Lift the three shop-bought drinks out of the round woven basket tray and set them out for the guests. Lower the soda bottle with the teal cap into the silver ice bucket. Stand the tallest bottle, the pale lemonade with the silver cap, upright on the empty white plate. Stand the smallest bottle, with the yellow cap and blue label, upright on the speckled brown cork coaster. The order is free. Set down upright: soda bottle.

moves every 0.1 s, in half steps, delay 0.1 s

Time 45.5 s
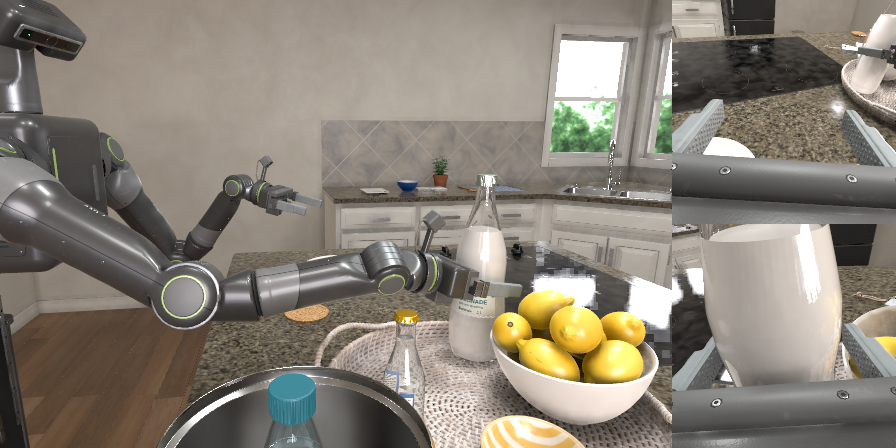C512 R569563424592521534535500406108e446557395 L486547519593521471471500404110e386589544

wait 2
R494498501500500500460
R494498501500500500460
R496496500500500500460
R496496498500500500460
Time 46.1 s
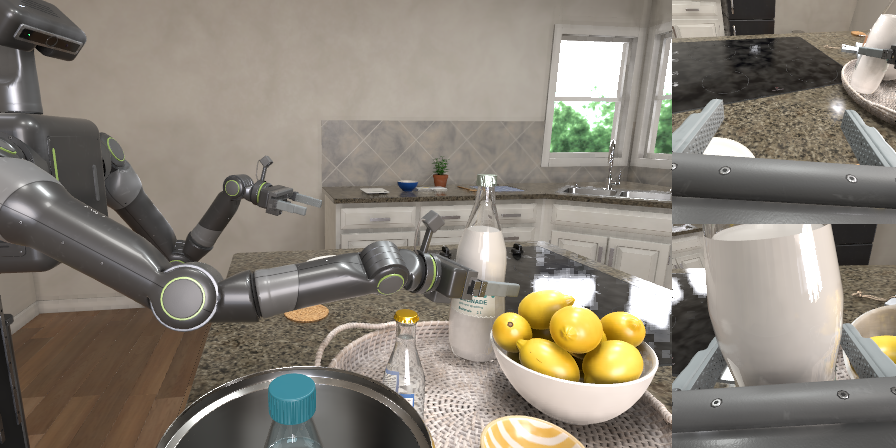C512 R569563425592521534535500406095e445558395 L486547519593521471471500404110e386589544

R494496499500500500460
R494498499500500500490
R496498498502500500490
R496498498502500500490
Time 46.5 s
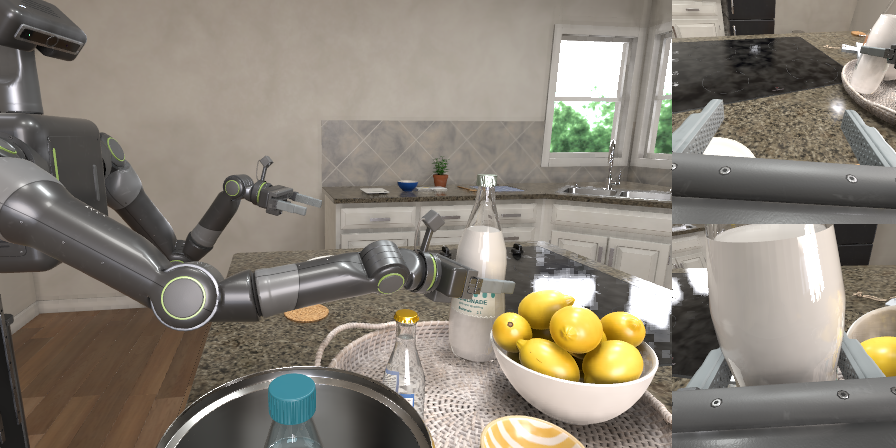C512 R569563425592521534535499406081e445558395 L486547519593521471471500404110e386589544

hold
hold
R494498499
hold
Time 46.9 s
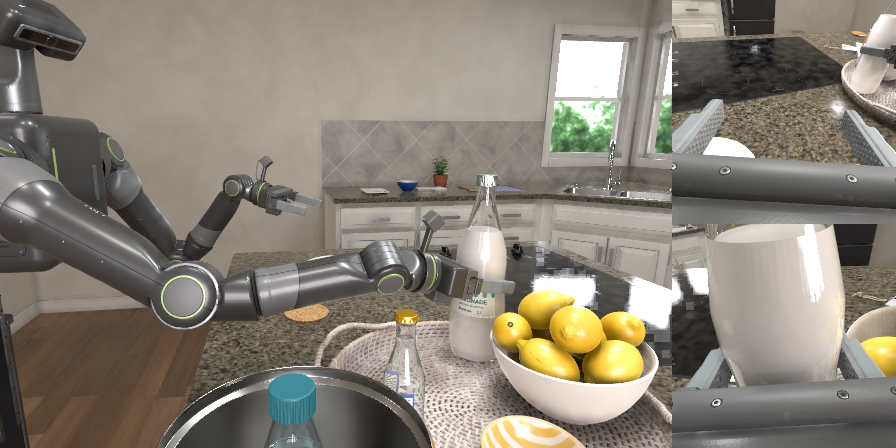C512 R569563425592521534535499406081e445557395 L486547519593521471471500404110e386589544

hold
hold
R494496497
R494494497
